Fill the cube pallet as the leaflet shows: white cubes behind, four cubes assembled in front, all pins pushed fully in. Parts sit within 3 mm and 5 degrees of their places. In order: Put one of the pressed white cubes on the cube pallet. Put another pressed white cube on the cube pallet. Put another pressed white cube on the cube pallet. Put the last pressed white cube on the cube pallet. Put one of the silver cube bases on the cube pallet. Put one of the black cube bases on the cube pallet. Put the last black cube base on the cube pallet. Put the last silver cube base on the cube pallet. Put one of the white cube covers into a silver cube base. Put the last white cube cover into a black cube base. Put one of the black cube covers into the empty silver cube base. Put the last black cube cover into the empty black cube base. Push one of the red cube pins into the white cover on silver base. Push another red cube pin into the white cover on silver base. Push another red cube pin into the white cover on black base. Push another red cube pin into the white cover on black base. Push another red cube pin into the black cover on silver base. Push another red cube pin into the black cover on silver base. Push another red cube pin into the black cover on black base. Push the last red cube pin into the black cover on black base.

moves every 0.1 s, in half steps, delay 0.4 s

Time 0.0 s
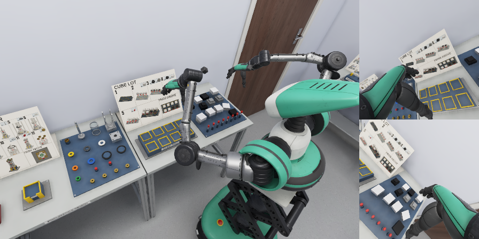C546 R594677506500600501430499571096t515488623i521606624m504606625r487607622l472604602e697626481 L505670451501600499570499429096t515512623i521394624m504394625r487393622l472396602e519684378

hold
B501503498
B503512494
B507523489
L492502494 B511534484
R489498495 B514544479
B516552474
B519558471
B520562469
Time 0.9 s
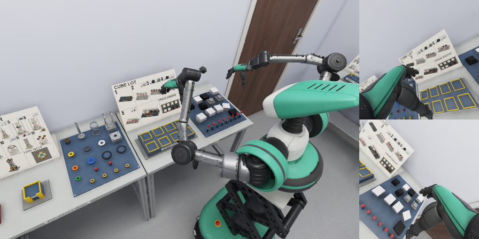C546 R592677504500600501431499573096t515488623i521606624m504606625r487607622l472604602e695626477 L501670451500600499569499427096t515512623i521394624m504394625r487393622l472396602e515684377

B521564469
B520563469
B519560470
B517554473
B515547477
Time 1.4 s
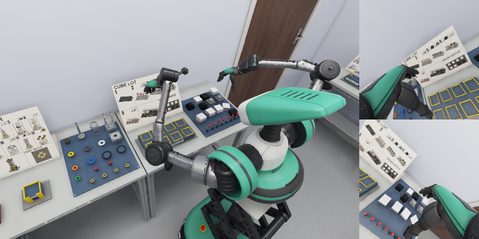C546 R576677495500600501439499579096t515488623i521606624m504606625r487607622l472604602e677626459 L480670451501600499561499421096t515512623i521394624m504394625r487393622l472396602e489684376

B512538481
B509528486
B505516493
hold
hold
